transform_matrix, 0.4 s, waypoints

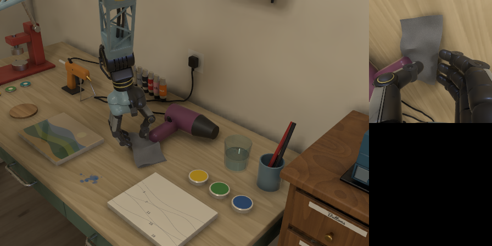R 721 13 809, 11 -6 -99, -87 48 -13, 28, tips 0 -27 176, 30 25 178, 0 25 178, -30 25 178. Camera 40 -830 1534, 62 57 -53, 69 -73 2
matrix: -0.480 -0.870 0.109 0.721 -0.877 0.476 -0.064 0.013 0.004 -0.127 -0.992 0.809; gripper: 0.028; thumb: 0.000 -0.027 0.176; index: 0.030 0.025 0.178; middle: 0.000 0.025 0.178; ring: -0.030 0.025 0.178

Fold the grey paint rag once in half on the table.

matrix: -0.480 -0.870 0.109 0.720 -0.877 0.476 -0.065 0.014 0.005 -0.126 -0.992 0.774; gripper: 0.029; thumb: 0.000 -0.028 0.176
